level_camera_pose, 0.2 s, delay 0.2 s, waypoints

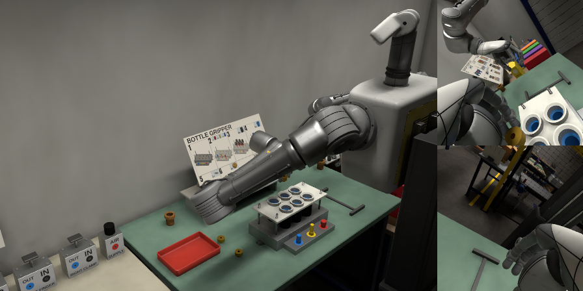R 491 825 1612, 0 100 0, 51 0 -86, 37, tips 14 24 134, 26 77 135, 6 77 136, -11 43 71. L 245 786 1411, 9 99 15, -63 17 -76, 22, tips 15 -27 134, 26 -66 136, 6 -65 135, -11 -46 60. Base. Camera 1016, 0 42 91, 100 1 0
R623706653500600500551500414037t500500500i500500500m500500500r500500500 L561697603509599515437517424022t500500500i500500500m500500500r500500500 B500500500

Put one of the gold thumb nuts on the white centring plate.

Rt500499500m500501500r500500499 L587700609509598515438517424008t502482496i498510497m500506497r500501501
